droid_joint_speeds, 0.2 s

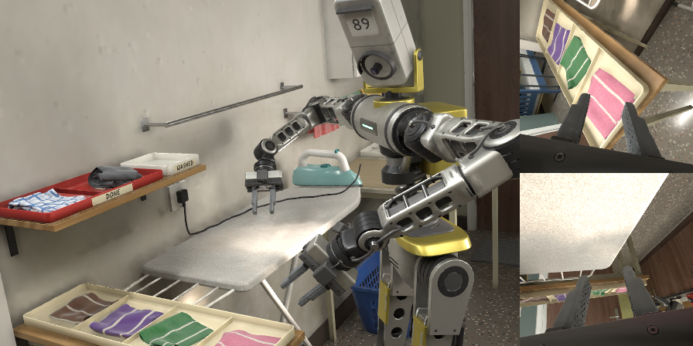R joints 55 86 -75 121 114 -41 -55, 369 -229 993, 24 67 -71, -94 33 0, 40. L joints 39 99 -69 120 106 -13 -112, 412 349 994, 65 -40 -64, -60 23 -76, 40. Torso joints 489. Base. Camera 629 1426 1513, -15 -96 -24, -98 18 -10

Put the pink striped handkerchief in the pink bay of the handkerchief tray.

[0.00, 0.00, 0.00, 0.00, 0.00, 0.00, 0.00, 0.63, 0.01, 0.00, -0.01, -0.01, 0.02, 0.00, -0.03, 0.64, 0.000, 0.000, 0.000, 0.00]
